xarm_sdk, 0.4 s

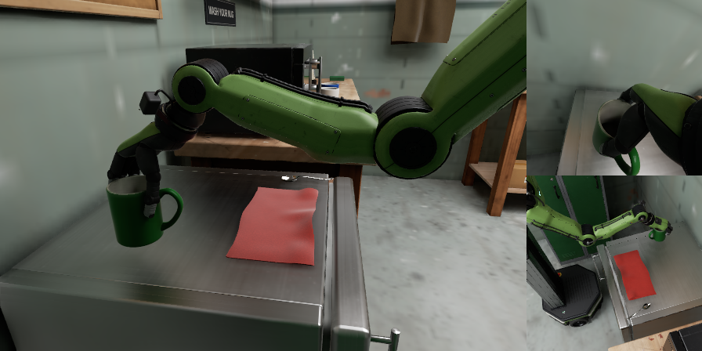R 693 -176 108, 13 26 -96, 90 -44 0, 70, tips 15 5 124, 21 90 125, 4 91 125, -13 86 122. Camera 389 282 354, 18 -91 -37, -98 -19 -2
arm.set_servo_cartesian([692.8, -176.2, 108.0, 179.8, -17.0, 64.1])
arm.set_gripper_position(624)
arm.move_thumb(15.2, 5.1, 124.3)
arm.move_index(21.1, 89.9, 125.0)
arm.move_middle(3.8, 91.4, 125.1)
arm.move_ring(-13.2, 85.8, 121.7)

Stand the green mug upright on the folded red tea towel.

arm.set_servo_cartesian([647.5, -198.5, 109.7, 180.2, -16.8, 60.2])
arm.set_gripper_position(493)
arm.move_thumb(16.5, 39.1, 119.2)
arm.move_index(20.2, 68.5, 124.0)
arm.move_middle(4.0, 79.8, 124.2)
arm.move_ring(-12.7, 80.9, 121.6)
